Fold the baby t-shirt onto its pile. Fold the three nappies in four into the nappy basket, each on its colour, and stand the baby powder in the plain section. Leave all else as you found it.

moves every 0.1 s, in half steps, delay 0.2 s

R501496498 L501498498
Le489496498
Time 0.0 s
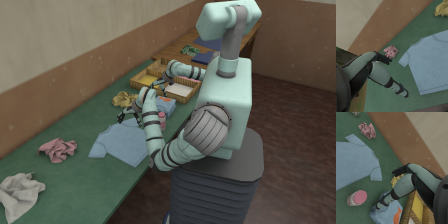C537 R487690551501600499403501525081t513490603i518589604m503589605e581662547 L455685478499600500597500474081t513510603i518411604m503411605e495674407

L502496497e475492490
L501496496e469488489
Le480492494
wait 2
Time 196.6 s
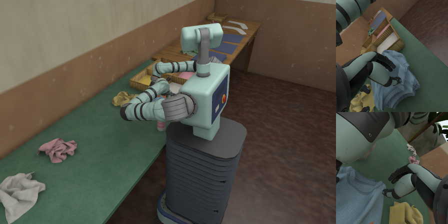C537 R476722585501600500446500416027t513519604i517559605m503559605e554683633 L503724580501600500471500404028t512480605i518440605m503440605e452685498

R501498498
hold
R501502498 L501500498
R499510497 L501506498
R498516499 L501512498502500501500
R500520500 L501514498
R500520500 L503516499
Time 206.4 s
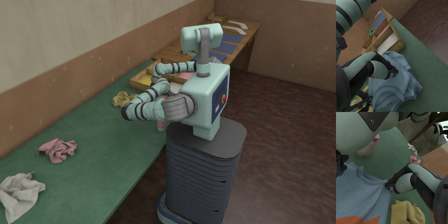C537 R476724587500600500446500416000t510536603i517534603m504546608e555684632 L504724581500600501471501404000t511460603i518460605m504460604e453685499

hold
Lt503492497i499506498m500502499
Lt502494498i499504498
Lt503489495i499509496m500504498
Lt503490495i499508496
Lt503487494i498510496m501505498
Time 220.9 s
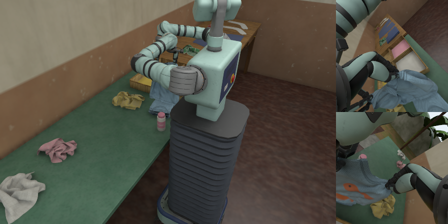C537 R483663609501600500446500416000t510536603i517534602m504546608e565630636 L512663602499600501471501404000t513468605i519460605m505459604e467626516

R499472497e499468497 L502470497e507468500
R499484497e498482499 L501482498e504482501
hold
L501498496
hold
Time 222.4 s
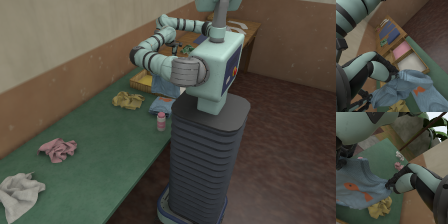C537 R481654609501600500447500415000t510536603i517534602m504546608e563620635 L509654601500600500470500405000t513468605i518460605m505459604e467616514

R465458488 L464462475500506500500
R469460489502498501500 L465462474500506500500
R469460489 L466460475500506500500
R469460489500498500500 L465460476498504499500
R470462487500498500500 L467462477498504499500
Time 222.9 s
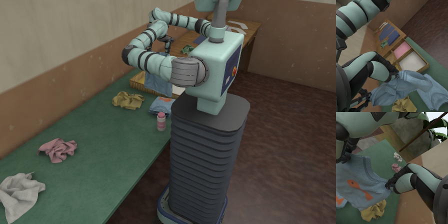C537 R471644606501600500448501414000t510536603i517534602m504546608e552616633 L499644595500600501464501407000t513468605i518460605m505459604e460612508

R476468489 L473468479500504500500
R485476490 L481476485500504500500
R495484494 L491486492
hold
R502496497
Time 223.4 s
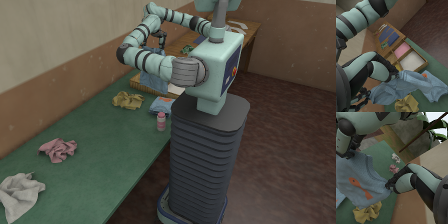C537 R464637604501600500449501414000t510536603i517534602m504546608e544612631 L491637591500600500461501408000t513468605i518460605m505459604e455608503

hold
hold
hold
L500496493
R499496494 L500496493
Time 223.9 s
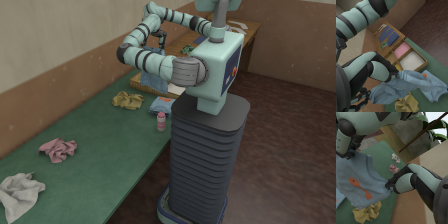C537 R464636604501600500449500414000t510536603i517534602m504546608e543612631 L491636591500600500461500408000t513468605i518460605m505459604e455608502

hold
hold
R502496497
hold
hold
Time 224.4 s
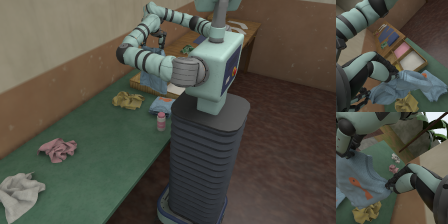C537 R464636604501600500449500414000t510536603i517534602m504546608e543612631 L491636590500600500461500408000t513468605i518460605m505459604e455608502

hold
hold
hold
hold
hold
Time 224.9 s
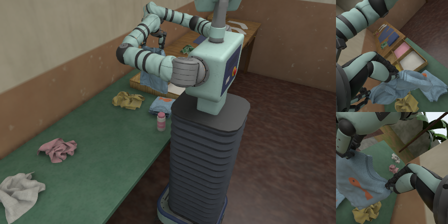C537 R464636604501600500449500414000t510536603i517534602m504546608e543612631 L491636590500600500461500408000t513468605i518460605m505459604e455608502

hold
hold
hold
hold
hold
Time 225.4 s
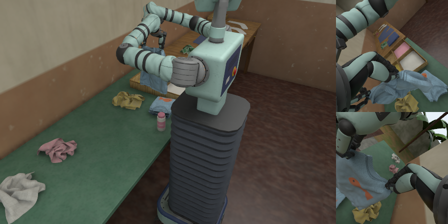C537 R464636604501600500449500414000t510536603i517534602m504546608e543612631 L491636590500600500461500408000t513468605i518460605m505459604e455608502

hold
hold
hold
hold
hold
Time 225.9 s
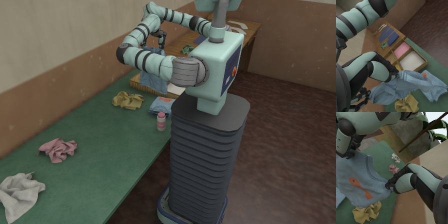C537 R464636604501600500449500414000t510536603i517534602m504546608e543612631 L491636590500600500461500408000t513468605i518460605m505459604e455608502

hold
hold
hold
hold
hold
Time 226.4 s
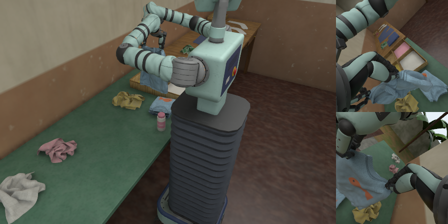C537 R464636604501600500449500414000t510536603i517534602m504546608e543612631 L491636590500600500461500408000t513468605i518460605m505459604e455608502

hold
hold
hold
hold
B500505500
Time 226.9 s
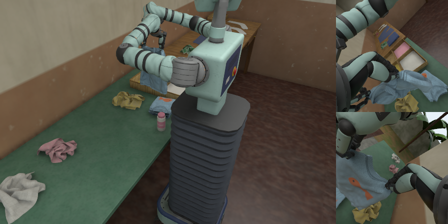C537 R464636604501600500449500414000t510536603i517534602m504546608e543612631 L491636590500600500461500408000t513468605i518460605m505459604e455608502

B500517500
B500530500
B500542500
B500551501
B500558501
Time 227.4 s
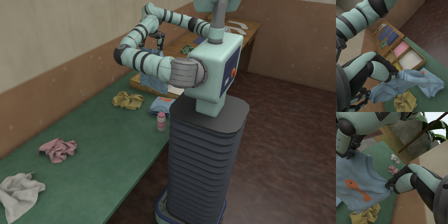C537 R461637597500600499449500414000t510536603i517534602m504546608e540611625 L488637584500600499461499408000t513468605i518460605m505459604e451608495

B500561501
B500561500
B499557500
B499549501
B500540501
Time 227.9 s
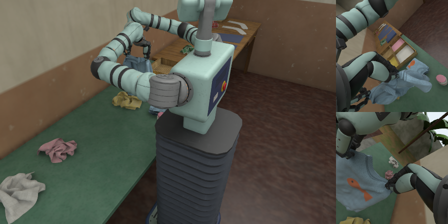C537 R444636566501600500449501414000t510536603i517534602m504546608e525612597 L471636553500600500461501408000t513468605i518460605m505459604e437608468

R507498505 B500529500
B500515500
hold
hold
hold
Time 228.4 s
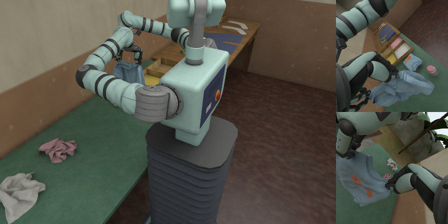C537 R436636551501600501450501414000t510536603i517534602m504546608e516612580 L463636538501600501461501408000t513468605i518460605m505459604e428608452

hold
hold
hold
hold
hold
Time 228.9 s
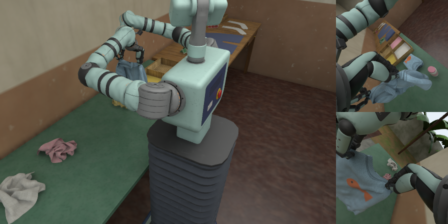C537 R437636553501600500449500414000t510536603i517534602m504546608e516612580 L464636540500600500461500408000t513468605i518460605m505459604e428608451

hold
hold
hold
hold
hold
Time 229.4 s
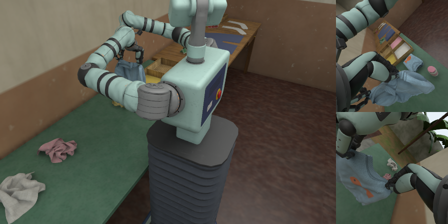C537 R437636553501600500449500414000t510536603i517534602m504546608e516612581 L464636540500600500461500408000t513468605i518460605m505459604e428608451

R492498480 L492498480
R485500468 L485498468
R477500455 L479500456
R474500446 L472500445
R472500442 L470500441
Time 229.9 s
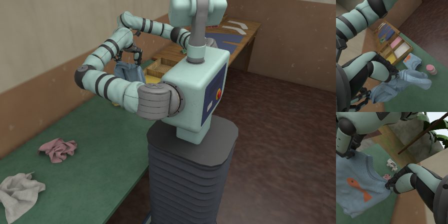C537 R435637549501600500449501414000t510536603i517534602m504546608e514612580 L462637535500600500461500408000t513468605i518460605m505459604e426608448

R473498440 L473500440
R473498440 L471498439
R473498440 L470498438
R472500442 L470498441
R472502442 L469500443
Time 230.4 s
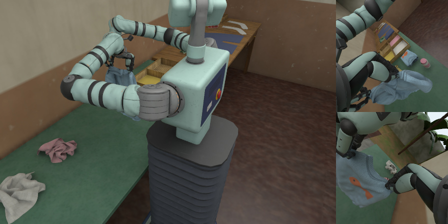C537 R427637533501600500450501414000t510536603i517534602m504546608e505612575 L453637520500600501461501408000t513468605i518460605m505459604e418610434

R471500444 L471500444
R471500444 L473502443
R473500440 L475502441
R476498440 L475498441
R476496440 L475498441e498510443
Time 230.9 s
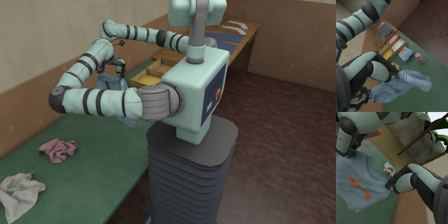C537 R418639518501600500450501414000t510536603i517534602m504546608e494612567 L445638504500600501461501408000t513468605i518460605m505459604e414612417

R475498441 L472498442
R473500443 L472500442
R472500445 L471502444
R471500444 L472502445
R471500444 L474500446
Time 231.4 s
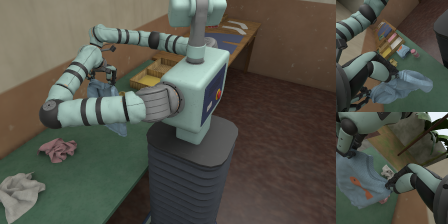C537 R411639502501600500450501414000t510536603i517534602m504546608e484611556 L437639488500600501461501408000t513468605i518460605m505459604e414613400

R472500445 L472500445
R473502448 L472500445
R474500446 L474500446
R475500444 L476502447
R474500446 L474500446
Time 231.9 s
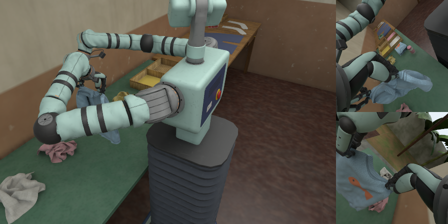C537 R402640486502600500450501414000t510536603i517534602m504546608e476610542 L429640473500600501461501408000t513468605i518460605m505459604e417613383

R473500450 L473498448
R481498460 L479498459
R489498473 L488498472
R498498489 L496498488
L503498499499500502500
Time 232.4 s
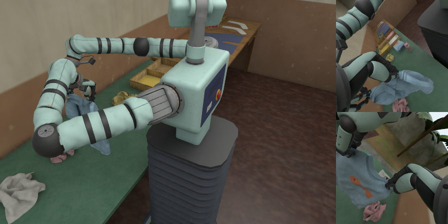C537 R395641473501600500450501414000t510536603i517534602m504546608e470608525 L422640459500600501461501408000t513468605i518460605m505459604e423612370

R505496503
L503496502
hold
hold
L504498501
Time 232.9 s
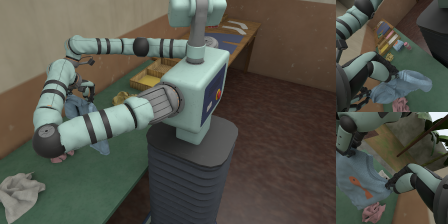C537 R394641472501600500449501414000t510536603i517534602m504546608e470608523 L421640458500600500461500408000t513468605i518460605m505459604e424611368

R508496503 L507496505
L507496505
R507498505
hold
hold
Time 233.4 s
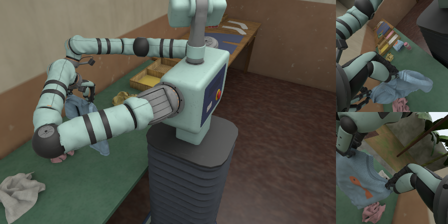C537 R395641472501600500450501414000t510536603i517534602m504546608e470608524 L421640458500600500461500408000t513468605i518460605m505459604e424611368

hold
hold
R504498501 L502500501
R504508501e498522492 L501512503e498518503
R504526501e497544491 L502528504e498530503
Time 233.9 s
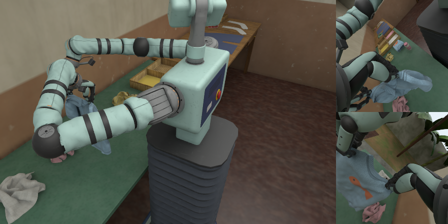C537 R395641472501600500449501414000t510536603i517534602m504546608e470608524 L421640458500600500461500408000t513468605i518460605m505459604e424611368

R503542502e496558492 L503540502e498538499
R502544501e496558495 L502542501e498540499
R503538499e495552497 L502538501e497540501
R504532501e496548499 L503534499e497536501
R504532501500500500500e496546499 L504534501e497536501
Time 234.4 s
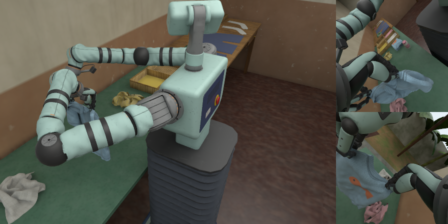C537 R394651472501600500449501414000t510536603i517534602m504546608e469619523 L421651459500600500461500408000t513468605i518460605m505459604e423619368

R504538501e496550499 L504538501e494540501
R504540501e494554501 L504538501e494542501
R504540501e493554503 L503540502e494542501
R503538502e493552503 L502538501e494540501
R503536502e493550503 L503536499e496538499
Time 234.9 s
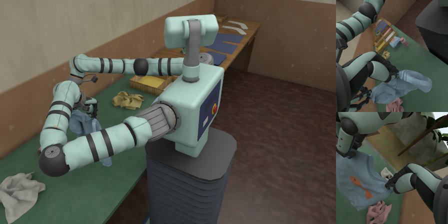C537 R394663472501600500449501414000t510536603i517534602m504546608e468634524 L421662459500600500461500408000t513468605i518460605m505459604e423630368

R504528501e493546503 L504528501e496534499
R507514500e492534502 L504516501e494526501
Re496516499 L506502499
hold
hold
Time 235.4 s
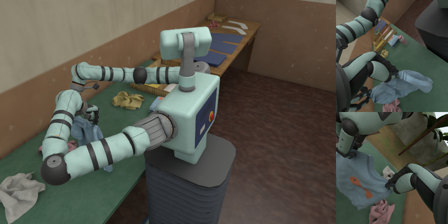C537 R395671472501600500449501414000t510536603i517534602m504546608e466647526 L421670459500600500461500408000t513468605i518460605m505459604e421639368

R504498501
L503500502
hold
hold
hold
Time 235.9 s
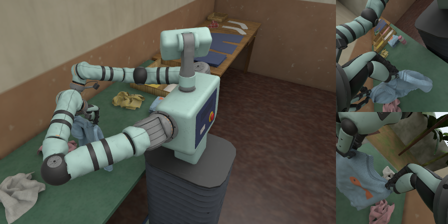C537 R395670472501600500449501414000t510536603i517534602m504546608e466647526 L421670459500600500461500408000t513468605i518460605m505459604e421639367

hold
hold
R504498501
hold
hold
hold
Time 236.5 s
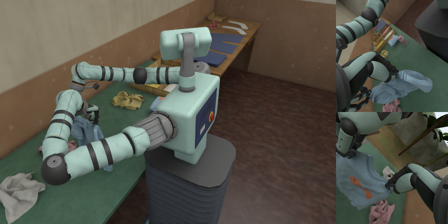C537 R395670472501600500449501414000t510536603i517534602m504546608e466647526 L421670459500600500461500408000t513468605i518460605m505459604e421639367

hold
hold
hold
hold
hold
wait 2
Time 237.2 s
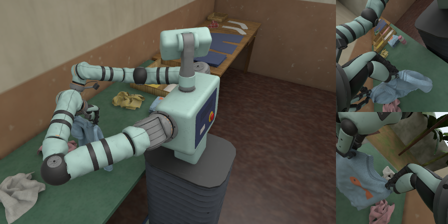C537 R395671472501600500449501414000t510536603i517534602m504546608e466647526 L421670459500600500461500408000t513468605i518460605m505459604e421639368

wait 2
R508504510 L508506510
R513514521 L514516519
R516522530 L519522530
R518528537 L523528537501500498500
R522532539 L523530540
R523532537 L525532539
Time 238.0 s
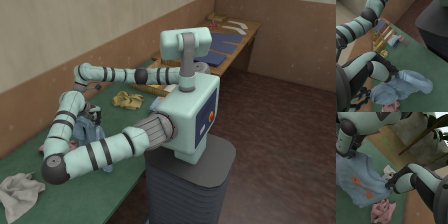C537 R396674476501600500449501414000t510536603i517534602m504546608e468651530 L423674462500600500461500408000t513468605i518460605m505459604e419642371

R522534535500500500500 L525532539
R522534535 L524532536
R524534536 L524532536
R523536537 L523534537
R523536537 L523534537
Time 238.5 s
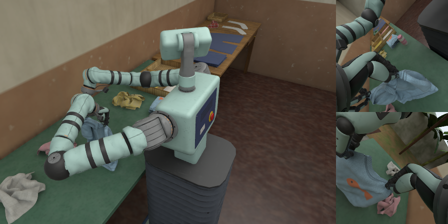C537 R401684486500600500449500414000t510536603i517534602m504546608e473660540 L429683473501600500461501408000t513468605i518460605m505459604e416650380

R523536537 L521534536
R523534537 L521536536
R522532539 L522536535
R523534537 L522536535
R521536536 L524536536
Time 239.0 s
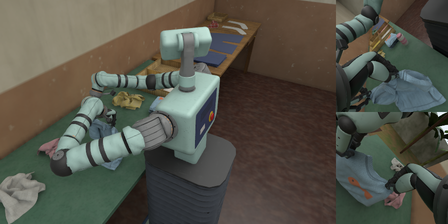C537 R407694496500600500449500414000t510536603i517534602m504547608e480669547 L434694483501600500461501408000t513468605i518460605m505459604e414659390

R521536536 L524536536
R522534535 L521536536
R522534535 L522536535
R522536535 L522536535
R522536535 L522534535
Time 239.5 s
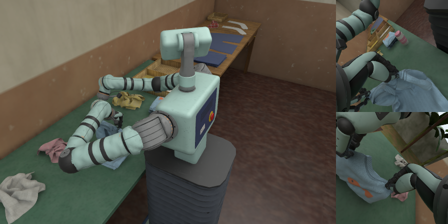C537 R412705506501600500449500414000t510536603i517534602m504547608e488676553 L439705493501600500461501408000t513468605i518460605m505459604e415667401

R523532537 L524532536
R523532537 L524530536
R524534536 L523532533
R522534535 L522532535
R521532536 L521530536
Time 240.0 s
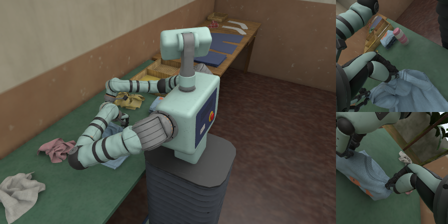C537 R418715517501600500449500414000t510536603i517534602m504547608e497681557 L445715503501600500461501408000t513468605i518460605m505459604e419675411

R523532537 L521532536
R526532537 L521532536e524528536
R524532536 L521532536e527528535
R521534536 L521532536
R521532536 L523532537
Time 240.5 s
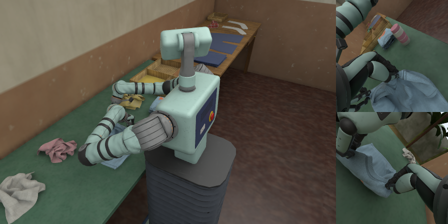C537 R424725527501600500449500414000t510536603i517534602m504547608e505686560 L451725514501600500461501408000t512468605i518460605m505458604e424681421

R523530537 L523532537
R525530539 L522530539
R523530537 L522528539502500501500
R523532537 L521530536
R521532536 L521530534
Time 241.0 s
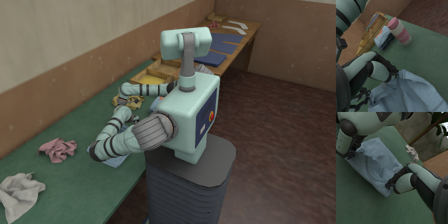C537 R430735538501600500449500414000t510536603i517534602m504547608e512688562 L456734525501600500461501408000t512468605i518460605m505458604e431686432

R522532535 L521530534
R521528534 L521528534
R517522528 L519522525
R512514518 L513514516
R507506507 L505506506
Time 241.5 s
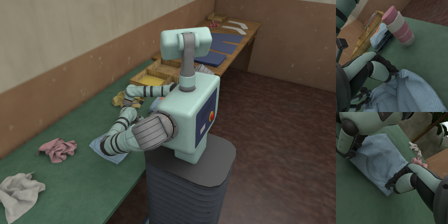C537 R435744548501600500449500414000t510536603i517534602m504547608e516690563 L462744535501600500461500408000t512468605i518460605m505458604e440689442

hold
hold
hold
hold
hold
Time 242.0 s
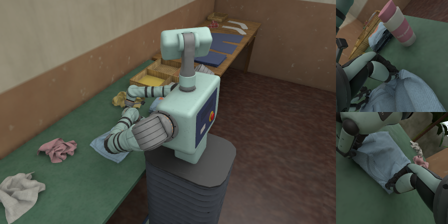C537 R437746551501600500449500414000t510536603i517534602m504547608e517691563 L463746537500600501461501408000t512468605i518460605m505458604e442689445

hold
L499496497
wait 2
Lt504470485i496520489
Rt505517492i499496497m500490494 Lt503479491i498512494m499501499
Rt503498499i501512503m499504498 Lt501497498i499495500m499491501
Rt503485501i501520503m499511497 Lt500510499i500483500m499486501
Rt503481502i500521503m499512498 Lt501513500i500482500m499487501
Rt503481502i499519501m500511498 Lt501515501i500483500m499488501
Rt500492501i498516500m500505500 Lt500507501i500493500m500494501
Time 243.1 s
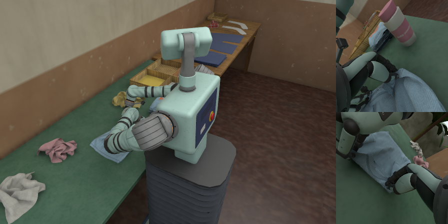C537 R437746551501600500449500414000t511535603i519541604m503551606e517691563 L463746538500600501461501408002t512468604i518455605m504452604e442689445

Ri497513499m500501500 Lt500502500
Rt499501500m500498501 Li500501500
hold
R501496498i500502501 L501498498
R502498504i500501501m501497499 L505498503
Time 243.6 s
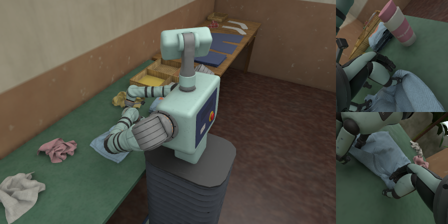C537 R437746551501600500449500414031t513519605i516564604m503561606e517691563 L463746538500600501461501408027t513481604i518440605m504441606e442689445

R505498511i501499501 L508498510
R509498516i501498501 L511500515
R510498517i501498501m500497499 L513498516
R508496513i501497501 L511494512
R507492507 L506492509501500503500e500486514
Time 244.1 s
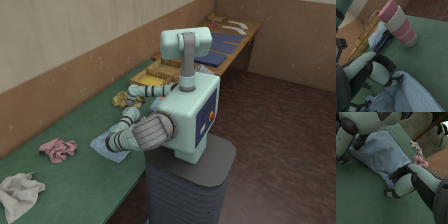C537 R438747554501600500449500414029t512520605i517563605m504559605e518690564 L464746540500600501461501408027t513480604i518441605m504441606e444689447

R505484503i500498500 L504484505e491480513
R503478502i500498500 L502476504500500500500e488480511
R503470502m500501500 L503470502
R503466499 L503466502
R503468499m500502501 L503470499
